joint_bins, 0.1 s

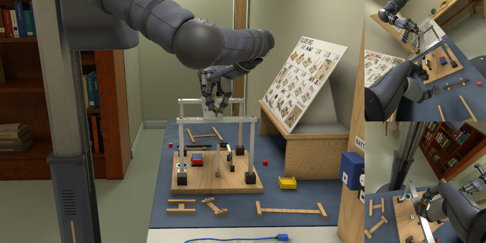R joints 57 41 -76 102 105 -84 -78, 363 -116 1085, -12 -4 -99, -70 71 6, 17, tips 17 30 124, 24 61 125, 7 63 125, -10 43 56, -22 42 51. L joints 81 77 -122 112 132 -31 -88, 358 261 1042, 2 -14 -99, -14 98 -14, 33, tips 15 -23 124, 23 -70 125, 6 -71 125, -10 -40 66, -22 -39 59. Torso joints 935. Base. Camera 251 -1112 1362, 1 95 -30, 100 -2 -2

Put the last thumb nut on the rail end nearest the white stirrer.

128 128 128 128 128 128 127 5 128 128 128 128 128 128 128 128 128 128 128 128 128 128 128 128 128 128 128 128 128 128 87 128 128 128 128 128 128 128 128 128 128 128 128 128 128 128 128 128 128 128
